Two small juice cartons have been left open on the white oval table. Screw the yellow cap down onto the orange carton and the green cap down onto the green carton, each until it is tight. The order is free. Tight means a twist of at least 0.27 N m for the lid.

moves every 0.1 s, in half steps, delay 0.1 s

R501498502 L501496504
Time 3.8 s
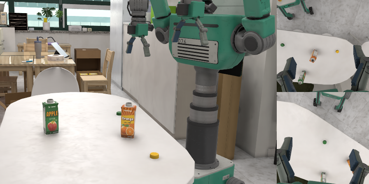C512 R499542617500600500559500419116e511441687 L540522530500600500559500419116e599436582

Re514500492
R501498504e539496483
Re558492478 L501496502
Re563496474
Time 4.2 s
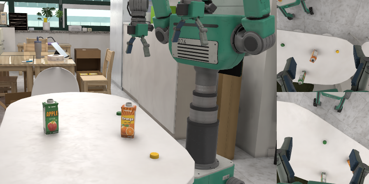C512 R499542617500600500559500419116e518440685 L540522530500600500559500419116e599436582

Re563500472
R500500492499494502460e544506473 L494504493500496500460
R498504471495484505500e508510475 L485516475500488500460
R494512450491470511500e469516479 L473538454500474500460
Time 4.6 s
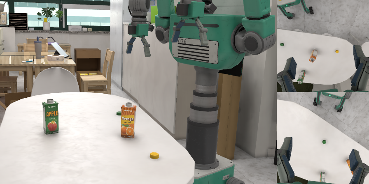C512 R499543613497600498565500424116e526441680 L538525526500600500563500423116e597437580

R492520434485458514500e453520480 L460560437500458500500
R495524429480450516500 L457576433498446501500
R498522432475448515500 L462578438498440501460
R499522438473448516500 L468574445498436501474
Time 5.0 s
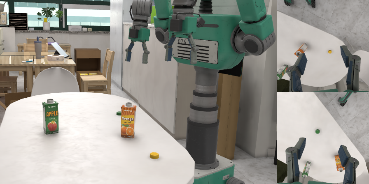C512 R497548600491598485584500447076e519445676 L530538514501600501585500447076e582447571

R498524442473450514500 L472570450498436501500
R498526440470450510500 L470570452496438501500
R497528438465452508500 L471570454498438501500
R498532434460454507500 L471572456498438501500
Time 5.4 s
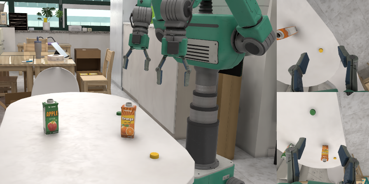C512 R497554585493591459599500483076e511449673 L523555502501600501600499495052e569460565

R498538426456460506500 L473576456498436501500
R498544418451468503500 L473580456499438502500
R498550409444482501500 L473586454499438502500
R497556405444496499500 L475590453498442501500
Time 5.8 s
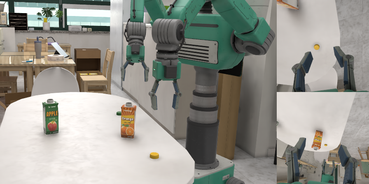C512 R496565567501571430600500502076e499462666 L517573492500600501592499538052e560477557

R496560404446508500500e503598414 L476588457498450501500
R495560408451514501500e501608421 L480578464499462502500
R494556419459518503500e488616435 L485560475499478502500
R494550435469518502500e477610454 L492538486498490501500
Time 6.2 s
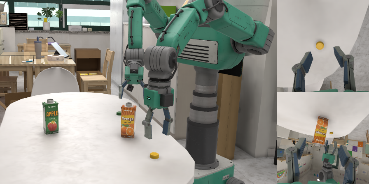C512 R495577548494547412600500493076e498482650 L513589485500600501581499558052e556495550

R493540454482512503500e476588473
R497526474492506500500e481564484 L501498504
Re490534493
R500500500498502501500
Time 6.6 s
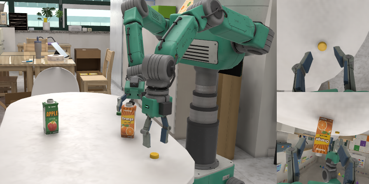C512 R494582543490542410599500489076e495494647 L513590485500600500581500559052e555498550

hold
hold
R499496502
hold
R499492504 L501494504
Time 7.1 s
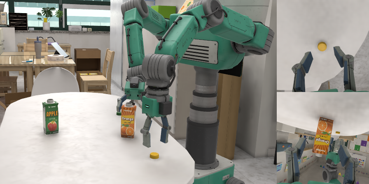C512 R494582543489542410599500488076e495494647 L513590485500600500581500559052e555498550

L501492504
R499494504
hold
hold
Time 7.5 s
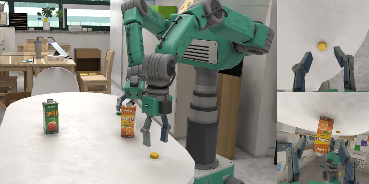C512 R494582543489542410599500488076e495494647 L513589485500600500581500559052e555497550

R502496501 L501498504
R504492491500502500500e495514497 L501504504
R503490474500504500500e495524495 L499512502
R498500457499506498500e498546486 L498524501
R495514445500508500500e507562479 L501532502
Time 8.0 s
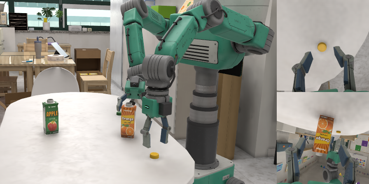C512 R494582538487542410599500486076e494497646 L513592485500600500581500559052e555500549

R496518447500506500500e504572478 L501530502
R496516455e503564487 L501524504
R496510470e501554489 L501516504
R497506482e500540494 L501508504
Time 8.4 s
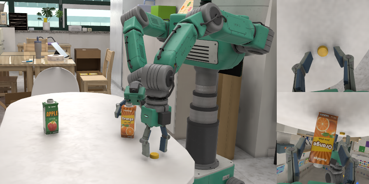C512 R493586529485543411599500483076e495509643 L513598485500600500581500559052e555504548

R498500494 L501502504
R498498501
hold
R501496502500500500465 L501496504500500500460
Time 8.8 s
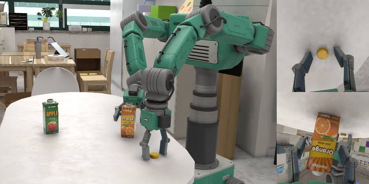C512 R492586527485543411599500484076e495511643 L513600485500600500581500559052e555504548

L501494504500500500460
L501494504500500500460
L501496502500500500460
L501496502498500501472
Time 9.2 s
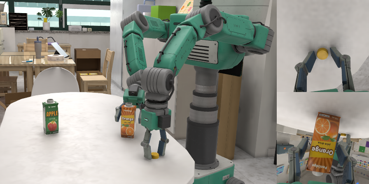C512 R492586527485543411599500483046e495511643 L513599485500600500581500559027e555504548

hold
hold
L501496504
hold
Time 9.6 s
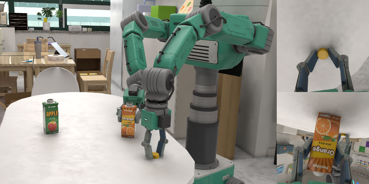C512 R492586527485543411599500483046e495511643 L513599485500600499581500559027e555504548

hold
hold
hold
R501498504
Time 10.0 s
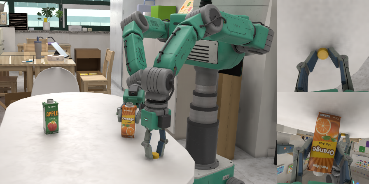C512 R492586527485543411599500483046e495511643 L513599485500600499581500559027e555504548

hold
hold
L501472504
L500444506502498499500
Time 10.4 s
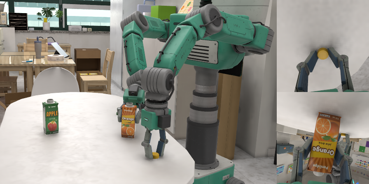C512 R492586527485542411599500483046e495511643 L513599485500600499581500559027e555503549

L496410514500488500500
L494398522500476500500
L487398535500468500500
L484412546502464499500
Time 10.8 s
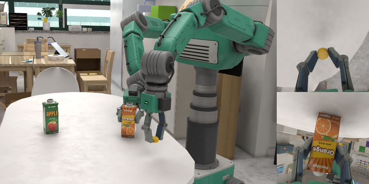C512 R492586527485542411599500483046e495511643 L512582488500600499574501567027e555490554

R501498504500500500500 L480428555502462499500
L477440558502460499500
L475452565502460499500
L474460570500462500500
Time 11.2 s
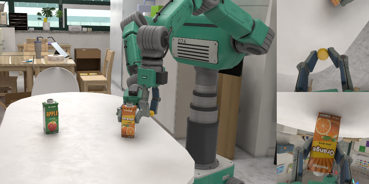C512 R492586527485542410599500483046e495511643 L507568498500600500553500585027e552481566

L471468575500462500500
L466474580500462500500
L465484584502466499500e490488544
L467492582502470499500e498484532
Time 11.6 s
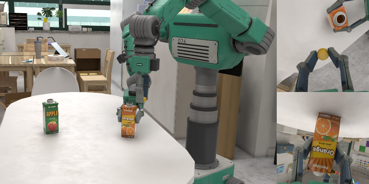C512 R492586527485542410599500483046e495511643 L500563516500600500525500597027e549476579

L473498568502480499500e502488516
L481502551500490500500e502494508
L492502529e501500498
hold
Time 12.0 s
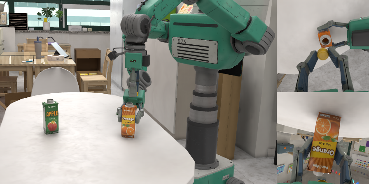C512 R492586527485542410599500483046e495511643 L496563526500600500516500599027e550473582

L501496502
hold
hold
hold
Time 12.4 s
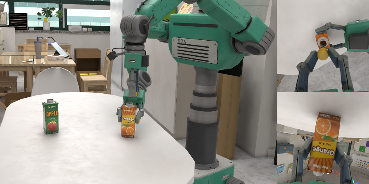C512 R492586527485542411599500483046e495511643 L496563526500600500516500599027e550472582

L499498502
L497500505
L495502505e498510486
L493504506e500510484
L493506504e498512484
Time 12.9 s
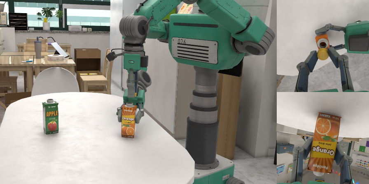C512 R492586527485542411599500483046e495511643 L494564527500600500516500599027e550473581

L493506506e496512487
L495506505e496512487
L497506505e496512487
L497508505e498512486
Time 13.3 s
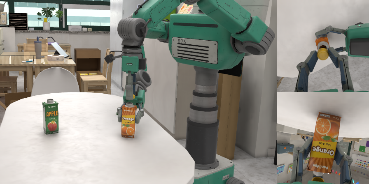C512 R492586527485542411599500483046e495511643 L493567527500600500516500599027e550474579

L497508505e498512484
L499508502e498512486
L499508502e495514489
L499510504e493516491
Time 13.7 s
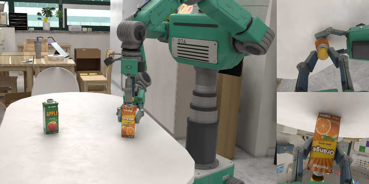C512 R492586527485542411599500483046e495511643 L493569528500600500516500599027e550475578

L501508504e494514493
L501508504499500498500e494514493
L501506502e493514491
L501508502
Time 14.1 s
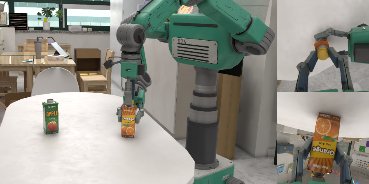C512 R492586527485542411599500483046e495511642 L493571528500600500516500599027e549476577

hold
hold
L501502502498528501500
L501502502500560500500
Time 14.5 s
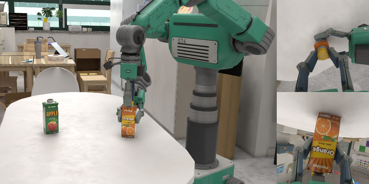C512 R492586527485542411599500483046e495511643 L493572528500600500522500597027e549476577

L502502501500590500500
L502502501500606500500
L502502501500616500500
L501502502500618500500
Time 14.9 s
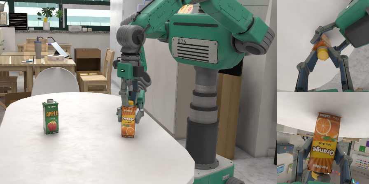C512 R492586527485542410599500483046e495511643 L493572528500600500580500560027e553474571

L501502502500616500500
L502502501500618500500
L502502501502618499500
L501500502502618499500
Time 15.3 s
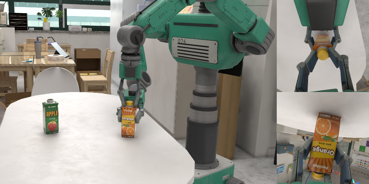C512 R492586527485542411599500483046e495511643 L493572528500600500599500483027e557474564

L501500502500616500500e520520451
L501500502500612500500
L502500501500588500500
L501500502500560500500
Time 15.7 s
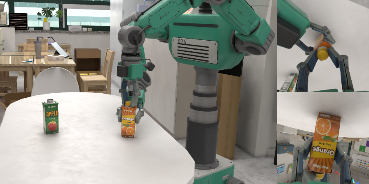C512 R492586527485542411599499483046e495511643 L493572528500600500561500421027e562476556

L501500502499542498500
L501500502499540498500
L501500502500540500500
R501496502500500500500 L501496502500486500500
